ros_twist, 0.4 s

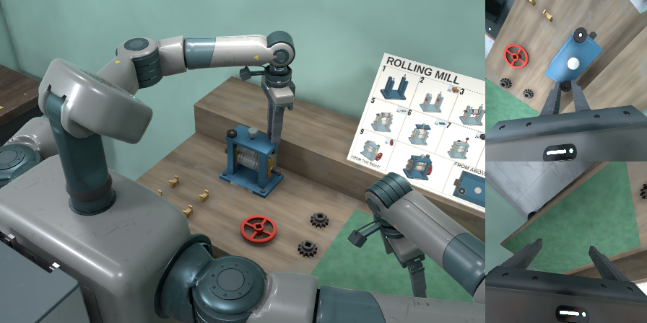R 505 -405 118, 25 -23 -94, 67 74 0, 120. L 714 52 167, -1 0 -100, 67 75 -1, 26. Base. Camera -285 -490 1008, 65 42 -64, 55 -84 1

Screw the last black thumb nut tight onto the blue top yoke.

right_twist: {linear: {x: 0.001, y: 0.000, z: 0.000}, angular: {x: 0.00, y: 0.00, z: 0.00}}
right_gripper: {position: 0.120}
left_twist: {linear: {x: 0.002, y: 0.000, z: -0.001}, angular: {x: 0.01, y: 0.00, z: -0.02}}
left_gripper: {position: 0.046}
cmd_vel: {linear: {x: 0.000, y: 0.000}, angular: {z: 0.000}}
